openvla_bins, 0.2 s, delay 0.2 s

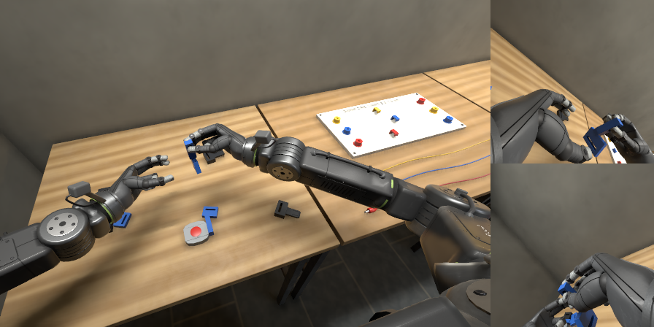R -113 -39 502, -95 29 -12, -30 -75 59, 3, tips 11 30 104, 21 46 106, 2 44 104, -9 36 47, -18 35 43. L -173 12 516, 92 -27 29, 39 51 -77, 59, tips 12 -3 104, 20 -75 105, 5 -75 105, -9 -34 56, -18 -33 50. Base. Camera 1347, 0 -67 -74

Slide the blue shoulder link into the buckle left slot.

128 128 128 128 128 128 0 128 127 129 128 128 128 128 124 125 128 128 128 128 128 128 133 126 129 130 123 128 171 128 128 128 128 128 128 128 128 128 128 128 128 128 128 128 128 128 128
